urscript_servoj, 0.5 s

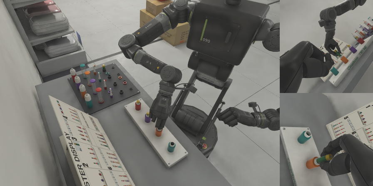R joints 66 26 -79 106 28 -76 58, 504 -23 94, 13 -6 -99, 93 34 10, 4, tips 16 36 125, 23 60 125, 6 50 124, -10 42 58, -21 41 52. L joints 7 77 -49 121 38 28 1, 352 177 106, 55 -57 -61, -25 58 -77, 0, tips 35 -65 102, 21 -42 64, 6 -40 64, -10 -38 59, -22 -37 55. Torso joints 278. Base. Camera 916 159 741, -57 -40 -72, -59 80 2
servoj([1.1581, 0.4623, -1.3754, 1.8556, 0.4863, -1.3246, 1.0068]) # right
rq_move(244) # right
set_thumb([0.016, 0.036, 0.125]) # right
set_index([0.023, 0.060, 0.125]) # right
set_middle([0.006, 0.050, 0.124]) # right
set_ring([-0.010, 0.042, 0.058]) # right
set_little([-0.021, 0.041, 0.052]) # right
servoj([0.1193, 1.3415, -0.8608, 2.1141, 0.6594, 0.4870, 0.0197]) # left
rq_move(255) # left
set_thumb([0.035, -0.065, 0.102]) # left
set_index([0.021, -0.042, 0.064]) # left
set_middle([0.006, -0.040, 0.064]) # left
set_ring([-0.010, -0.038, 0.059]) # left
set_little([-0.022, -0.037, 0.055]) # left
set_torso([0.278])
set_base([0.000, 0.000, 0.0000])

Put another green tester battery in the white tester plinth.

servoj([1.1507, 0.4630, -1.3786, 1.8493, 0.4780, -1.3152, 1.0064]) # right
rq_move(255) # right
set_thumb([0.018, 0.042, 0.123]) # right
set_index([0.022, 0.054, 0.123]) # right
set_thumb([0.035, -0.065, 0.101]) # left
set_base([0.000, 0.000, -0.0002])
